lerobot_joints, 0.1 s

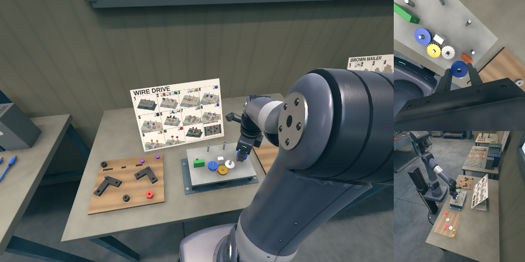R joints 18 13 107 0 60 -71, 371 -100 151, 0 0 -100, 80 -60 0, 39. Torso joints 500. Base. Head -10 46. Camera 20 140 677, 69 -12 -72, -17 -99 0
{"j1.pos": 17.7, "j2.pos": 12.6, "j3.pos": 107.1, "j4.pos": -0.4, "j5.pos": 60.4, "j6.pos": -70.7, "grip.pos": 35, "t1.pos": 499.9, "forward.pos": 0.0, "left.pos": 0.0, "turn_left.pos": 0.0, "pan.pos": -9.7, "tilt.pos": 45.9}

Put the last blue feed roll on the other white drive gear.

{"j1.pos": 12.4, "j2.pos": 11.6, "j3.pos": 108.5, "j4.pos": 0.2, "j5.pos": 60.0, "j6.pos": -67.2, "grip.pos": 0, "t1.pos": 499.9, "forward.pos": 0.0, "left.pos": 0.0, "turn_left.pos": 0.0, "pan.pos": -9.8, "tilt.pos": 45.9}
